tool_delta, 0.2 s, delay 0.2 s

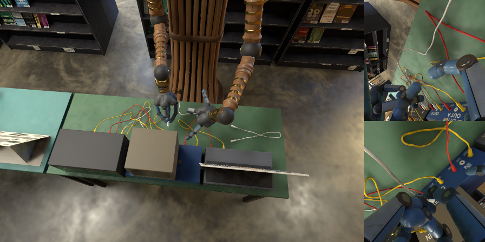R -109 1148 529, 7 81 -58, -8 -57 -82, 0, tips 0 16 156, 10 0 179, 0 -24 111, -10 0 179. L 42 1139 561, -49 76 42, 80 58 -13, 25, tips 0 22 163, 143 0 160, 0 -23 163, -146 0 158. Base. Camera 2061, -2 91 41, 100 3 0

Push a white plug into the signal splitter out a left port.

R496502579502488497500t500503497i485499491m500498502r516500490 L493497505500500500501t500500500i504500497m500500500r501500501 B500500500
